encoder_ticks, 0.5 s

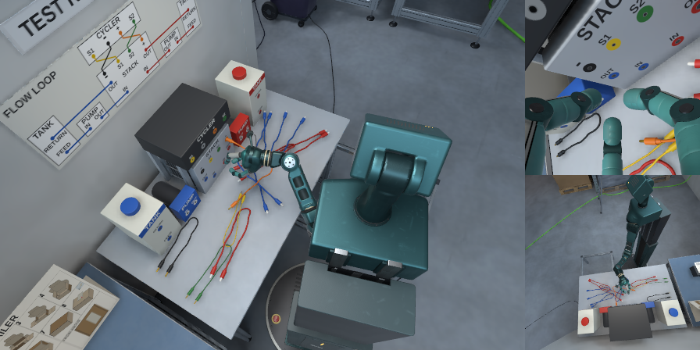R joints -39 11 110 72 -58 121, 337 445 1025, 0 80 -60, 10 -60 -80, 24, tips 0 -21 153, 18 10 152, -17 10 153. Torso joints 692. Base. Camera -247 103 2055, 47 18 -86, 25 -97 -6
1599,2177,3304,2868,1385,3428,24,0,-21,153,18,10,152,-17,10,153,692,0,0,2048

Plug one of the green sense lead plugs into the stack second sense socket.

1432,2179,3407,2733,1178,3545,24,0,-21,153,18,10,152,-18,10,153,692,0,0,2048
